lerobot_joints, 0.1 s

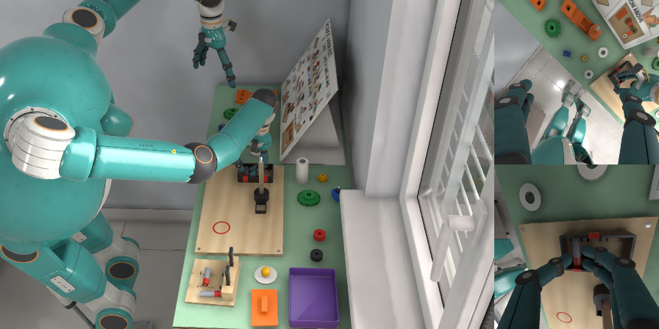R joints 85 5 -54 53 66 -95 67, 470 100 42, -21 4 -98, 97 -14 -21, 14, tips 0 -15 144, 12 16 147, -12 16 147. L joints 86 86 -52 124 -78 95 8, 397 269 261, 0 0 -100, 60 -80 0, 126, tips 0 75 145, 12 -74 147, -12 -74 147. Torso joints 437. Base. Camera 414 -1147 1114, 3 76 -65, 100 -7 -3
{"right_j1.pos": 84.7, "right_j2.pos": 4.5, "right_j3.pos": -54.0, "right_j4.pos": 53.0, "right_j5.pos": 65.9, "right_j6.pos": -95.3, "right_j7.pos": 67.4, "right_grip.pos": 11, "right_thumb_x.pos": 0.0, "right_thumb_y.pos": -15.2, "right_thumb_z.pos": 144.2, "right_index_x.pos": 11.5, "right_index_y.pos": 15.7, "right_index_z.pos": 147.1, "right_middle_x.pos": -11.5, "right_middle_y.pos": 15.8, "right_middle_z.pos": 147.0, "left_j1.pos": 85.8, "left_j2.pos": 85.6, "left_j3.pos": -51.7, "left_j4.pos": 124.1, "left_j5.pos": -78.4, "left_j6.pos": 94.9, "left_j7.pos": 7.6, "left_grip.pos": 100, "left_thumb_x.pos": 0.0, "left_thumb_y.pos": 75.1, "left_thumb_z.pos": 145.4, "left_index_x.pos": 11.5, "left_index_y.pos": -74.0, "left_index_z.pos": 146.6, "left_middle_x.pos": -11.5, "left_middle_y.pos": -74.1, "left_middle_z.pos": 146.5, "t1.pos": 437.1, "forward.pos": 0.0, "left.pos": 0.0, "turn_left.pos": 0.0}

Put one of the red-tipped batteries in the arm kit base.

{"right_j1.pos": 86.2, "right_j2.pos": 6.1, "right_j3.pos": -52.2, "right_j4.pos": 57.1, "right_j5.pos": 67.0, "right_j6.pos": -99.0, "right_j7.pos": 69.8, "right_grip.pos": 14, "right_thumb_x.pos": 0.0, "right_thumb_y.pos": -18.6, "right_thumb_z.pos": 145.2, "right_index_x.pos": 11.5, "right_index_y.pos": 16.0, "right_index_z.pos": 147.1, "right_middle_x.pos": -11.5, "right_middle_y.pos": 16.2, "right_middle_z.pos": 147.0, "left_j1.pos": 85.9, "left_j2.pos": 85.6, "left_j3.pos": -51.7, "left_j4.pos": 124.1, "left_j5.pos": -78.4, "left_j6.pos": 94.9, "left_j7.pos": 7.6, "left_grip.pos": 100, "left_thumb_x.pos": 0.0, "left_thumb_y.pos": 75.2, "left_thumb_z.pos": 145.4, "left_index_x.pos": 11.5, "left_index_y.pos": -74.1, "left_index_z.pos": 146.5, "left_middle_x.pos": -11.5, "left_middle_y.pos": -74.1, "left_middle_z.pos": 146.5, "t1.pos": 437.1, "forward.pos": 0.2, "left.pos": 0.1, "turn_left.pos": 0.0}
